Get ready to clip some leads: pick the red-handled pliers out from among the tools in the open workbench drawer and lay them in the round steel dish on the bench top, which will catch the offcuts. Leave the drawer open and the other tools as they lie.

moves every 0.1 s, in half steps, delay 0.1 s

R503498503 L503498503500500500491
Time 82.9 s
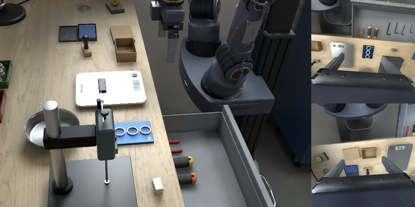C542 R496647550500600500515500401110e542610609 L514639452500600500515500401110e575613490

L504508505500500503500
L507522505499500506481
L512546508498500510500
R501500502 L517574512497500515481
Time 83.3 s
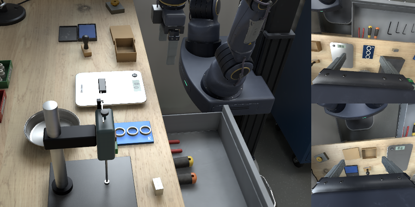C542 R496647550500600500515500401110e542610609 L515645452496600500515500401091e581612491

L523592515497500521500
L523598515495500522491
L523598515497500521500
L524602516498500523495
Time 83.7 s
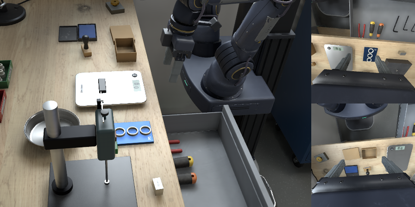C542 R496647550500600500515500401110e542611609 L520666455482598497515500401072e597612497

L523600515498500523500
R503498503 L523598515495502522500
L523600515495502522500
L521598516497500521500
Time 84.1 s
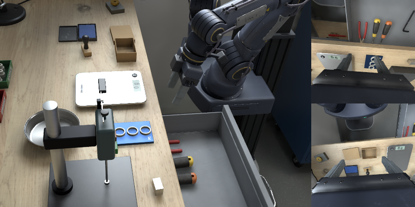C542 R496647550501600500515500401110e542611609 L524687458466594495515500401067e608613503

L520602515497500521500
L514600514497500521500
L506598511497500515500
L494598508499500511500
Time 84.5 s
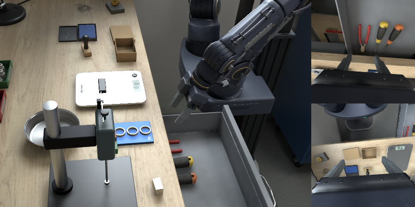C542 R496647550500600500515500401110e542611609 L527709460453588493515500401067e608614501

L488582502
L489556499
L494526499498500501500
L498510501
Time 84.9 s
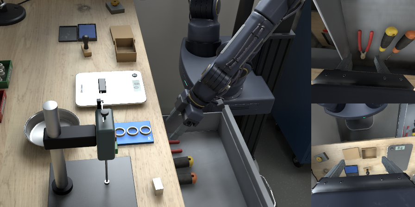C542 R495647550500600500515500401110e542611609 L524722460451587493515500401067e596613494

hold
hold
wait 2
L501496502
hold
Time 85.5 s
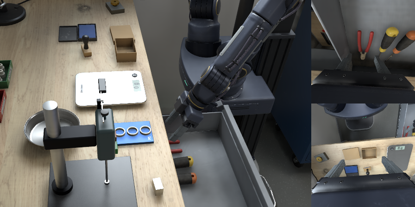C542 R496647550500600500515500401110e542611609 L524723460451587493515500401067e596613494

L501496502
hold
hold
L500500503
L497512503
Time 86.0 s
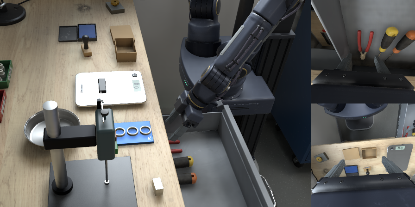C542 R496647550500600500515500401110e542611609 L524722460451587493515500401067e596613494

L494526502
L491532502
L492528499
L490526498
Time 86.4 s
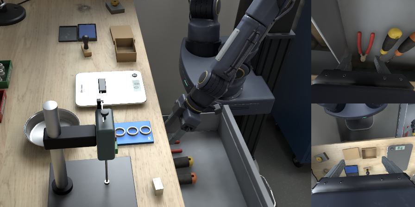C542 R496647550500600500515500401110e542611609 L523728460451587493515500401067e583612493

L491526495
L492528496498498501500
L490530498e451514481
L490532501e452516477
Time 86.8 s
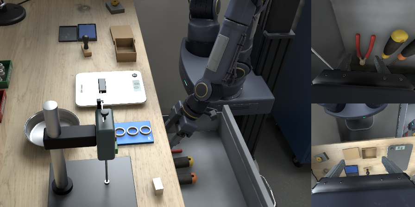C542 R495647550500600500515500401110e542611609 L521734459451587492516500401067e567613491

L490526501
L493520501
L496512501
hold
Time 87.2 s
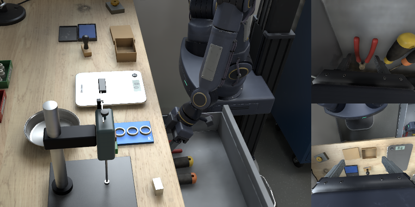C542 R496647550500600500515500401110e542610609 L519740459451587492516500401067e560616488

hold
L501498502500500500468
hold
L501498502
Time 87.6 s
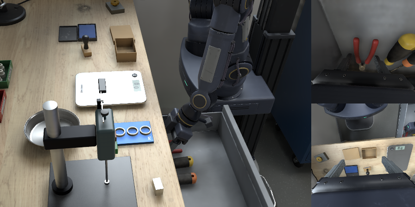C542 R496647550500600500515500401110e542610609 L518740459451587492516500401067e559616488

hold
hold
hold
hold
